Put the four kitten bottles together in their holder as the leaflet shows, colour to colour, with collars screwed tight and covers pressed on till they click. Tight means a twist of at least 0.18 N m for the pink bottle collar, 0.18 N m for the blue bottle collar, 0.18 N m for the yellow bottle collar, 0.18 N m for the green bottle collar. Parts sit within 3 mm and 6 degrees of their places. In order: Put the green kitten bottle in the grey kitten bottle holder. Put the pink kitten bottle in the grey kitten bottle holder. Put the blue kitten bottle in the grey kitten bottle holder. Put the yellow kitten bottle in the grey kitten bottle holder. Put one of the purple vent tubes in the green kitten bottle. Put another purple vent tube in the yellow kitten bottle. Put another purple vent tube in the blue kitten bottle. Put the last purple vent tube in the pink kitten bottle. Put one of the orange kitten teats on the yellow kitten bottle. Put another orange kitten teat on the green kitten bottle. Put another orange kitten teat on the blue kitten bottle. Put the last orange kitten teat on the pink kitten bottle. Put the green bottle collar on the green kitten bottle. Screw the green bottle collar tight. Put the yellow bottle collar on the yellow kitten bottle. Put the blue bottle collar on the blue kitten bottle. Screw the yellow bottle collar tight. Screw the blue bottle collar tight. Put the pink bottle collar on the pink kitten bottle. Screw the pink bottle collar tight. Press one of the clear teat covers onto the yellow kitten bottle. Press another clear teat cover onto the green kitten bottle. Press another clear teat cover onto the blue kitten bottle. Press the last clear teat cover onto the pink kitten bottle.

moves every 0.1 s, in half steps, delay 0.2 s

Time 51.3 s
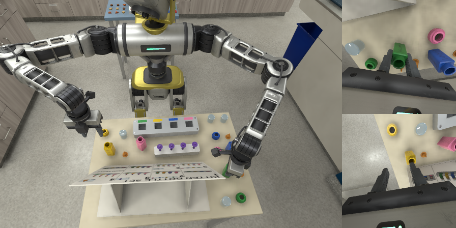C553 R422660344500600500600500507052e362602384 L557683320500600500535500594032e590608381

L500500500500500500493
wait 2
L496476502
L488452507500498500500
L463434520500494500500e504464508
L436430535500490500500e498458502
L414440548502488498500
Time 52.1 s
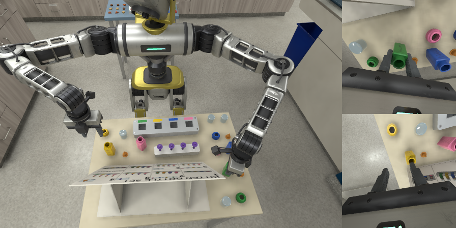C553 R422660344500600500600500507052e362602384 L556678320500600500534500594032e590606382

L401456555502486500500
L393470557500486500500
L391478559500484500500
L389486560500484500500
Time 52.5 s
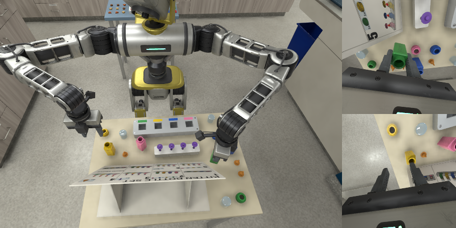C553 R422660344500600500600500507052e362603384 L539666330500600500526500597032e588598381

L389492560502482502500
L391496559502482502500e438480459
L391500559500482502500e428482458
L391504561500484500500
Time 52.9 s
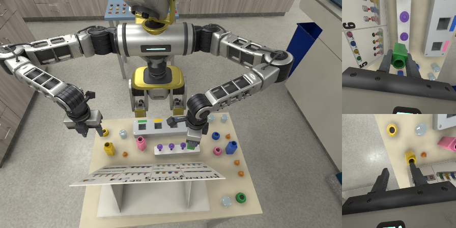C553 R422660344500600500600500507052e362603384 L515662342501600500515500599032e579595373

L389506562500484500500
L389512562500484502500
L391516559500484502500
L397524557500486502500
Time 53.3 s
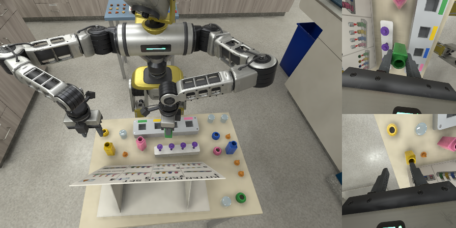C553 R422660344500600500600500507052e362602384 L492663356501600500502500600032e562592364

L404528551500490502500
L430532538500494500500
L457530524500496500500
L483518511
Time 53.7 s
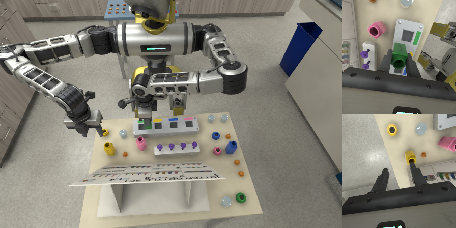C553 R422660344500600500600500507052e362602384 L470668368500600500493500600032e539595359

L494506502
hold
hold
L500514500
